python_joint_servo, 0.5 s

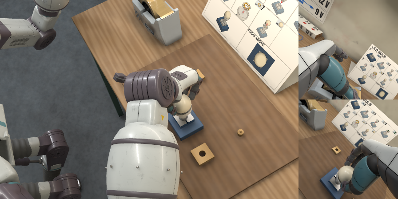R joints 106 68 -57 131 74 -75 33, 625 -214 135, 0 0 -100, 88 47 0, 45, tips 21 23 153, 33 88 154, 9 89 155. L joints 56 34 11 138 45 -84 91, 681 257 223, 50 -77 -40, -81 -58 10, 119, tips 21 13 152, 30 -130 154, 6 -130 154. Torso joints 279. Camera 460 -693 957, 9 53 -84, 92 -37 -14
right.servo_j([1.855, 1.188, -0.992, 2.293, 1.290, -1.301, 0.583])
right.gripper.move(0.045)
right.move_thumb(0.021, 0.023, 0.153)
right.move_index(0.033, 0.088, 0.154)
right.move_middle(0.009, 0.089, 0.155)
left.servo_j([0.979, 0.599, 0.185, 2.400, 0.793, -1.468, 1.583])
left.gripper.move(0.119)
left.move_thumb(0.021, 0.013, 0.152)
left.move_index(0.030, -0.130, 0.154)
left.move_middle(0.006, -0.130, 0.154)
torso.move(0.279)

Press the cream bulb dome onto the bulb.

right.servo_j([1.837, 1.190, -0.999, 2.297, 1.270, -1.286, 0.586])
right.gripper.move(0.030)
right.move_thumb(0.022, 0.041, 0.150)
right.move_index(0.032, 0.080, 0.153)
right.move_middle(0.009, 0.080, 0.152)
